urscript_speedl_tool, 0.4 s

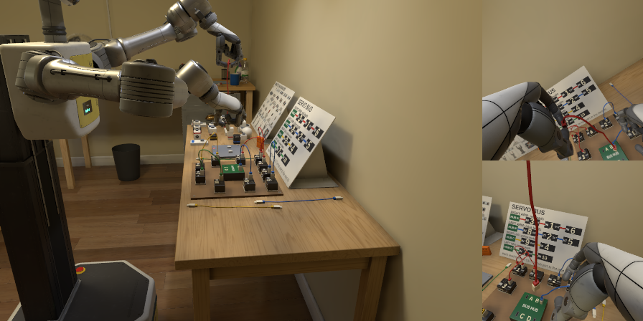R -38 289 1124, -3 89 45, 100 -1 9, 17, tips 16 28 122, 17 74 124, 7 47 80, -11 43 71. L -42 104 1218, 0 100 0, -97 1 -22, 0, tips 18 -39 122, 19 -62 123, 7 -49 68, -11 -46 60. Base. Camera 1285, 0 35 94, 100 -1 0

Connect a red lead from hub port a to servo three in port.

speedl(in_tool([0.000, -0.023, -0.008, -0.13, 0.13, 0.14]), a=5) # right
rq_move(213) # right
set_thumb([0.000, 0.000, 0.000]) # right
set_index([0.000, 0.000, 0.000]) # right
set_middle([0.000, 0.000, 0.000]) # right
set_ring([0.000, 0.000, 0.000]) # right
speedl(in_tool([-0.003, 0.019, -0.010, 0.00, 0.00, -0.42]), a=5) # left
rq_move(254) # left
set_thumb([0.000, 0.000, 0.000]) # left
set_index([0.000, 0.000, 0.000]) # left
set_middle([0.000, 0.000, 0.000]) # left
set_ring([0.000, 0.000, 0.000]) # left
set_base([0.000, 0.000, 0.000])
